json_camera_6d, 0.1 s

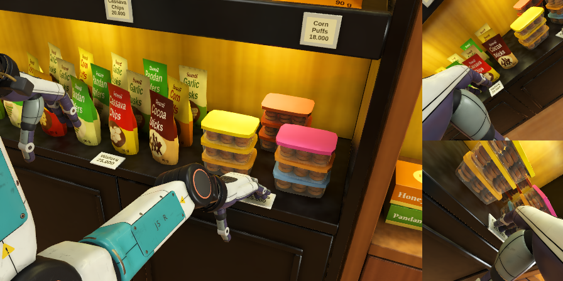R 59 149 796, 31 74 59, 51 -66 56, 93, tips 15 -10 122, 21 104 119, 4 106 123, -13 105 119, -28 102 98. L -272 -6 671, -1 84 54, -36 50 -79, 93, tips 15 10 122, 21 -103 119, 4 -105 123, -13 -106 119, -28 -101 98. Camera 1151, 1 -84 -54
{"right": {"position": [0.059, 0.149, 0.796], "rotation": [-0.803, -0.123, 0.583, 0.506, -0.656, 0.560], "gripper": 0.093, "thumb": [0.015, -0.010, 0.122], "index": [0.021, 0.104, 0.119], "middle": [0.004, 0.106, 0.123], "ring": [-0.013, 0.105, 0.119], "little": [-0.028, 0.102, 0.098]}, "left": {"position": [-0.272, -0.006, 0.671], "rotation": [0.931, 0.203, -0.303, -0.365, 0.497, -0.788], "gripper": 0.093, "thumb": [0.015, 0.010, 0.122], "index": [0.021, -0.103, 0.119], "middle": [0.004, -0.105, 0.123], "ring": [-0.013, -0.106, 0.119], "little": [-0.028, -0.101, 0.098]}}

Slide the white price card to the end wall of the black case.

{"right": {"position": [0.068, 0.155, 0.796], "rotation": [-0.804, -0.122, 0.582, 0.506, -0.656, 0.561], "gripper": 0.093, "thumb": [0.015, -0.010, 0.122], "index": [0.021, 0.103, 0.119], "middle": [0.004, 0.105, 0.123], "ring": [-0.013, 0.105, 0.119], "little": [-0.028, 0.101, 0.098]}, "left": {"position": [-0.271, -0.007, 0.673], "rotation": [0.931, 0.204, -0.303, -0.365, 0.496, -0.788], "gripper": 0.093, "thumb": [0.015, 0.010, 0.122], "index": [0.021, -0.103, 0.119], "middle": [0.004, -0.105, 0.123], "ring": [-0.013, -0.106, 0.119], "little": [-0.028, -0.101, 0.098]}}
